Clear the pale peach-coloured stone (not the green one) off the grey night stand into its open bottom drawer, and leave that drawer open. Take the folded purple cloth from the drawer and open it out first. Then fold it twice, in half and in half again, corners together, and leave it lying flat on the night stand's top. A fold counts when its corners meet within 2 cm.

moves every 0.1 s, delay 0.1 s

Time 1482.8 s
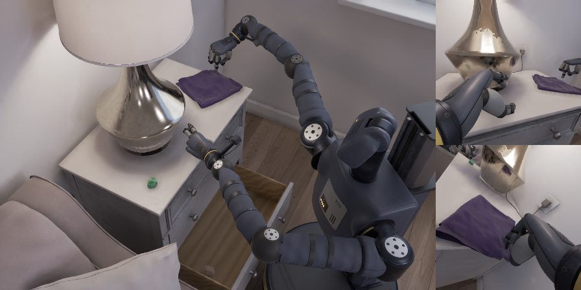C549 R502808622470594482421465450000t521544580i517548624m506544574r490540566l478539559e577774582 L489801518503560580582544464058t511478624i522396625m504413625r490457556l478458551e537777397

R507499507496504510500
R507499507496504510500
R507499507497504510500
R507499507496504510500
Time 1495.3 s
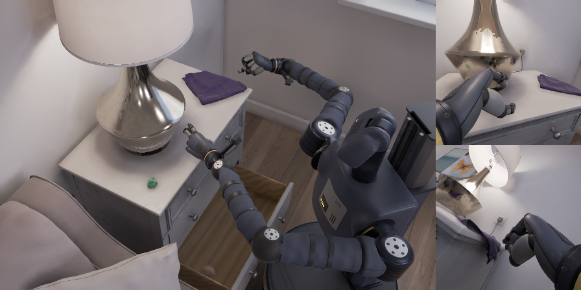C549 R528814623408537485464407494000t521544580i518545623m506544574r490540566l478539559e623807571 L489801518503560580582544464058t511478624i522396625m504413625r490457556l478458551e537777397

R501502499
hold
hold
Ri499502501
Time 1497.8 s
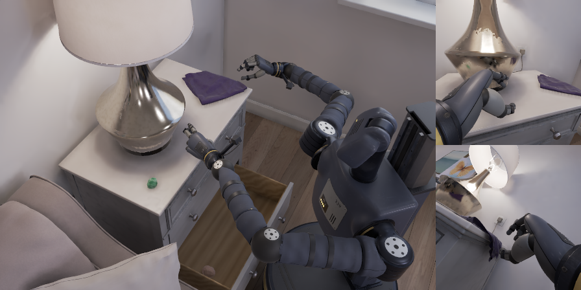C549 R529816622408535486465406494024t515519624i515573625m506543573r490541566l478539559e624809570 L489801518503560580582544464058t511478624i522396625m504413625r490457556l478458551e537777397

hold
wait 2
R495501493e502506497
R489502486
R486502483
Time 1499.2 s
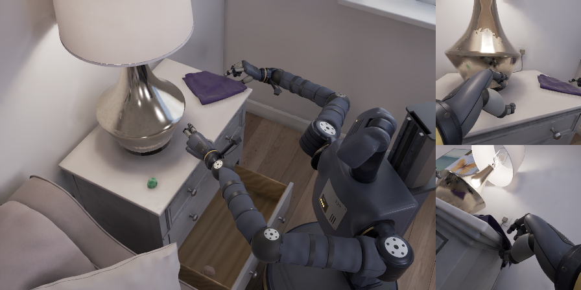C549 R515818615408535486465406494028t515517625i515576625m506544575r490541566l478539559e620812571 L489801518503560580582544464058t511478624i522396625m504413625r490457556l478458551e537777397

R488499505
R489500505
R489500506
R489499506
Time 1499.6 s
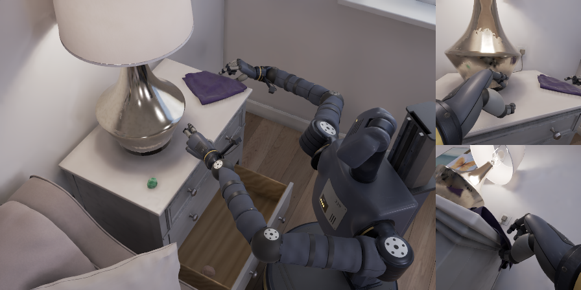C549 R510818618408535485465406494028t515517625i515576625m506544575r490541566l478539559e615812573 L489801518503560580582544464058t511478624i522396625m504413625r490457556l478458551e537777397

R489499506
R490499506
R490498506
R492497506
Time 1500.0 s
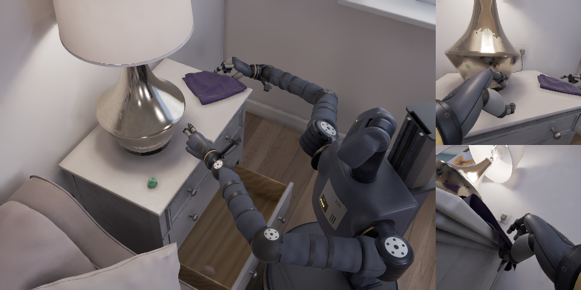C549 R505817621408535485465406494028t515517625i515576625m506544575r490541566l478539559e609812576 L489801518503560580582544464058t511478624i522396625m504413625r490457556l478458551e537777397

R493495506
R494495506
R495496505
R498498503
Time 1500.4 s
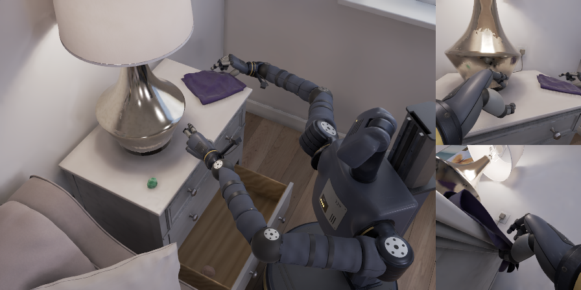C549 R501816623408535486465406494028t515517625i515576625m506544575r490541566l478539559e604810577 L489801518503560580582544464058t511478624i522396625m504413625r490457556l478458551e537777397

hold
hold
R500498500t500506500i500496500
R500497501i500495500
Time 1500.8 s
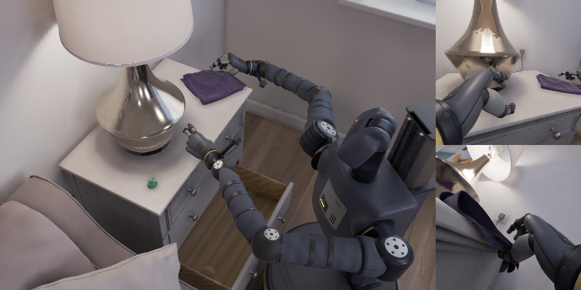C549 R501815624408535486465406494028t515518625i515576625m506544575r490541566l478539559e603810578 L489801518503560580582544464058t511478624i522396625m504413625r490457556l478458551e537777397

R501496501t500506500i500495500
R501496501t500505500i500495500
R501497501t500505500i500495500
R500498500t500505500i500495500
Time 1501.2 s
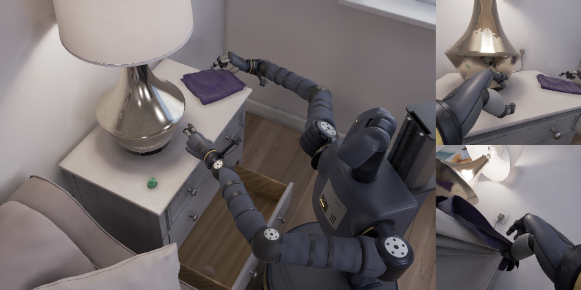C549 R501814625408535486465406494017t515525625i515570625m506544575r490541566l478539559e603809578 L489801518503560580582544464058t511478624i522396625m504413625r490457556l478458551e537777397

Rt500505500i500495500
Rt500505500i500495500
Rt500505500i500495500
Rt499505500i500495500
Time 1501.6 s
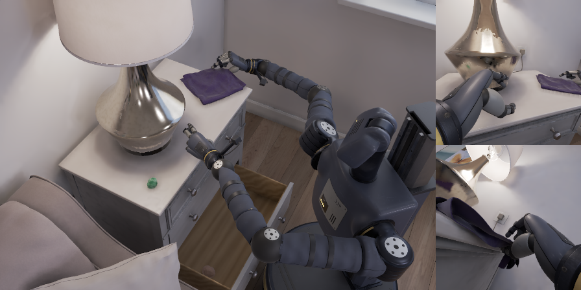C549 R501814625408535486465406494008t516531625i515564626m506544575r490541566l478539559e603809578 L489801518503560580582544464058t511478624i522396625m504413625r490457556l478458551e537777397

Rt499505500i500495500
Rt500505500i501495500
Rt500505500i501495500
Rt500506500i501495500
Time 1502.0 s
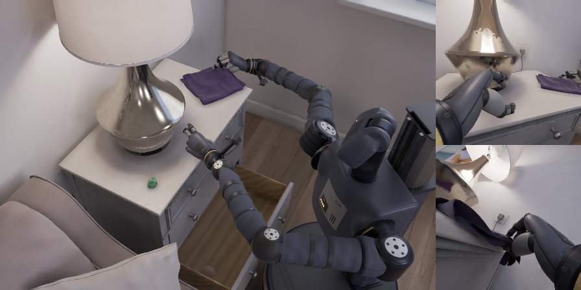C549 R501814625408535486465406494000t515537625i516558626m506544575r490541566l478539559e603809578 L489801518503560580582544464058t511478624i522396625m504413625r490457556l478458551e537777397

Rt500506500i500495500
Rt500507499i500494499
Rt500507499i501492498
Rt500506499i501495499
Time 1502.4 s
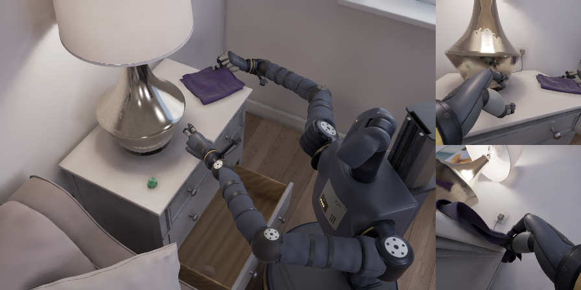C549 R501814625408535486465406494000t515540626i516555627m506544575r490541566l478539559e603809578 L489801518503560580582544464058t511478624i522396625m504413625r490457556l478458551e537777397

Rt501513495i502486495m500500498r500500499l501500499
Rt502523490i504476490m500500497r500500497l501500497
Rt504531486i506470486m500500497
Rm500500497r500500497l501500497
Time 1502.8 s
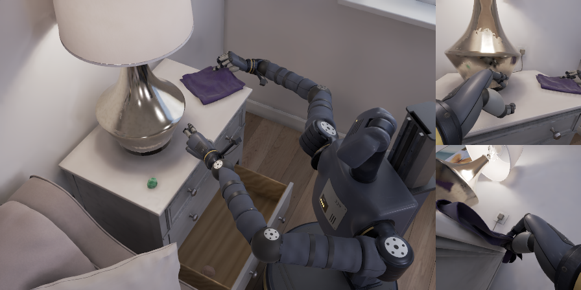C549 R501814625408535486465406494000t515539626i517553626m506544572r490541564l479540557e603809578 L489801518503560580582544464058t511478624i522396625m504413625r490457556l478458551e537777397

Rm500500497r500500497
Rm500500497l500500498
Rm500500497r500500497l500500498
Rm500500497l500500498
Rm500500497r500501497l500501498
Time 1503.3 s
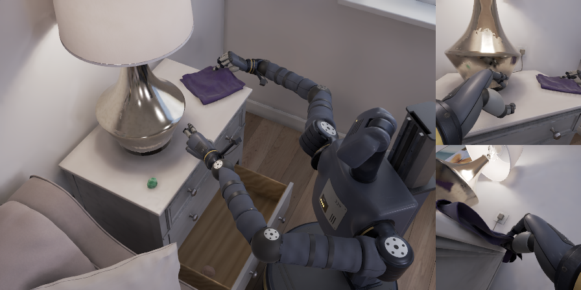C549 R501814625408535486465406494000t515539626i516553626m506544568r490540561l479540554e603809578 L489801518503560580582544464058t511478624i522396625m504413625r490457556l478458551e537777397

Rm500500497r500501497l500501498
Rm500500497
R500499500m500501498r500501498l500501499
R500495499502500498500l500501499
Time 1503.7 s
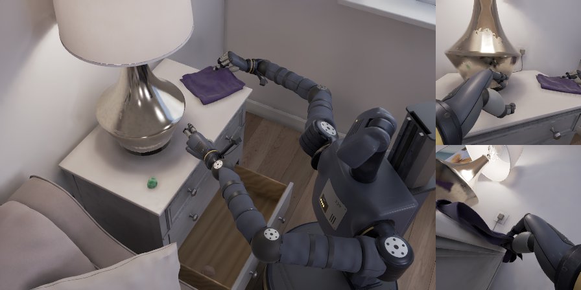C549 R501814625408535486465406494000t515539626i516553626m506544564r490541557l479541552e603809578 L489801518503560580582544464058t511478624i522396625m504413625r490457556l478458551e537777397

R499490499504500495500m500501499r499501499
R499488498505500494500r499501499
R499488498505500494500
R499488499505501494500
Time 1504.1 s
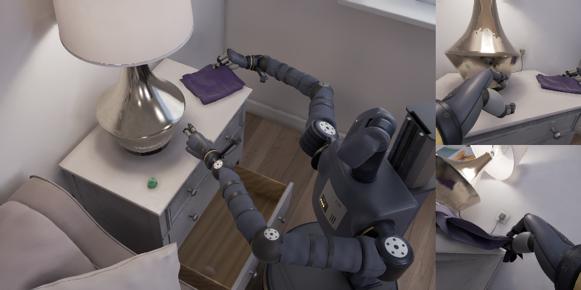C549 R501810625410541487460409490000t515539626i516553626m506545563r490542556l478542551e605804579 L489801518503560580582544464058t511478624i522396625m504413625r490457556l478458551e537777397

R498488498506500494500r500501500
R498487497506499494500
R497486497507499494500
R497485497509499494500
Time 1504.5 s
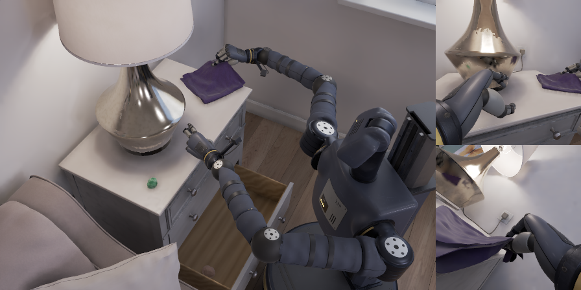C549 R500805624414551491451415482000t515539626i516553626m506545563r490543556l478542551e607797580 L489801518503560580582544464058t511478624i522396625m504413625r490457556l478458551e537777397

R497485497509498494500
R497485497509497494500
R497485497510497494500
R497485497510497494500
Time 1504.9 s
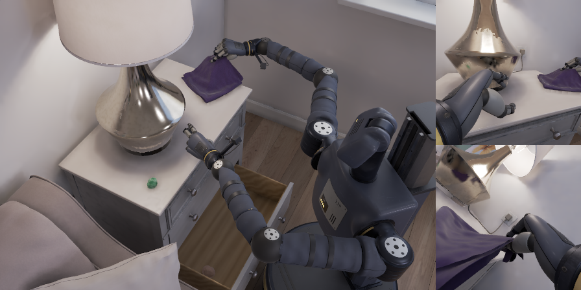C549 R499799623420560496444423469000t515539626i516553626m506545563r490543556l478542551e606788581 L489801518503560580582544464058t511478624i522396625m504413625r490457556l478458551e537777397

R496485497510497494500e493486502
R496485497510497494500
R497485497510497494500
R497485497510497494500
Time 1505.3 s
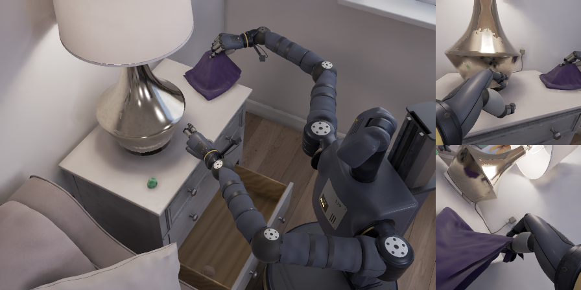C549 R497793622426567503439434455000t515540626i516553626m506545563r490543556l478542551e604781581 L489801518503560580582544464058t511478624i522396625m504413625r490457556l478458551e537777397

R497485497509497495500
R496485497509497495500
R496485496510497495500
R496485496510497495500
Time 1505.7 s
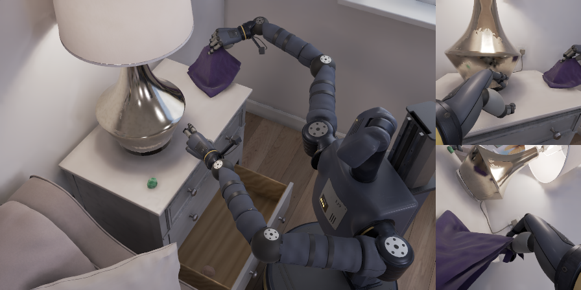C549 R496787621432572510436447444000t515540626i516553626m506545563r490543556l478542551e601774581 L489801518503560580582544464058t511478624i522396625m504413625r490457556l478458551e537777397

R497485496510497496500
R497485496510496497500
R497485497511496497500
R496485496510496498500
